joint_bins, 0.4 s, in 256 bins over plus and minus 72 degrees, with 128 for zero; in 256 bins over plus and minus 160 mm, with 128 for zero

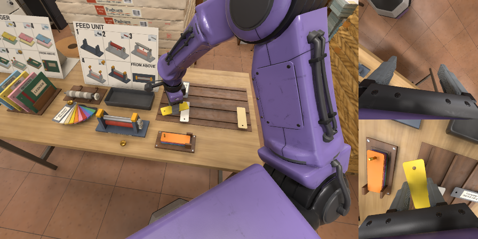R joints 143 0 7 105 5 -44 120, 495 -200 90, 0 0 -100, 99 -14 0, 39. L joints 170 -10 -36 119 36 -70 -24, 371 416 254, 0 0 -100, 0 100 0, 94. Torso joints 717. Base. Head -27 56. Camera 113 -32 617, 50 -25 -83, -45 -89 0

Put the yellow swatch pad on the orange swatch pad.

140 118 132 147 141 137 151 94 128 128 128 128 128 128 128 255 128 128 128 128 128 128
